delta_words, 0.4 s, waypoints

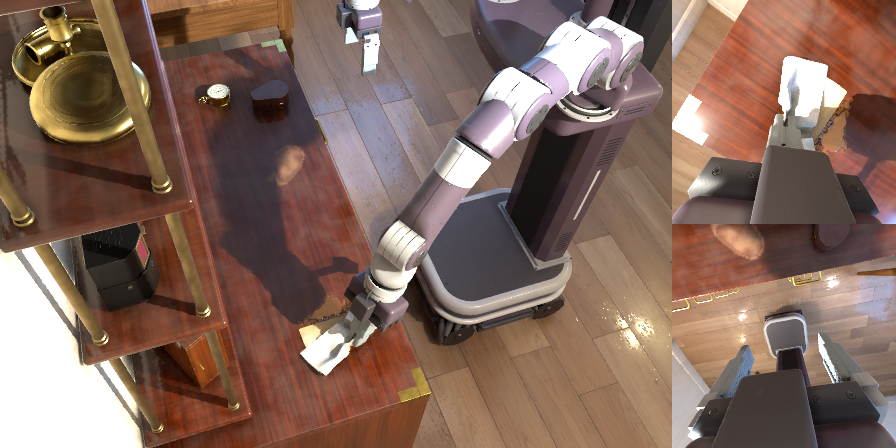R 56 862 1048, 0 100 0, -31 0 95, 94. L 48 1049 515, -29 93 -24, -66 -1 75, 4. Camera 1926, 1 81 59, 100 -1 0

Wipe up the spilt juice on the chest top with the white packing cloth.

R near 1 tipaway 0 L right 25 down 5 away 51 tipright 1 close 3
